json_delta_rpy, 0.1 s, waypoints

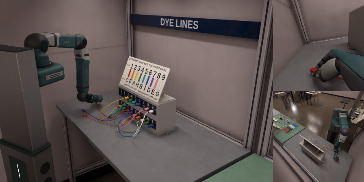R 588 81 28, 52 59 -62, 74 -67 -1, 0, tips 16 35 124, 16 58 125, 6 44 68. Base. Camera -794 -1073 737, 81 47 -34, 50 -87 -1

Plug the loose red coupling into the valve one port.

{"arm": {"position": {"x": -18.2, "y": -35.5, "z": 54.4}, "rotation": {"roll": 7.2, "pitch": 3.3, "yaw": -8.1}, "thumb": {"thumb_x": 0.0, "thumb_y": 16.0, "thumb_z": -6.0}, "index": {"index_x": 3.1, "index_y": -15.9, "index_z": -6.0}, "middle": {"middle_x": 0.0, "middle_y": 0.0, "middle_z": -3.6}}, "base": {"forward": 0.1, "left": 0.0, "turn_left": 0.0}}
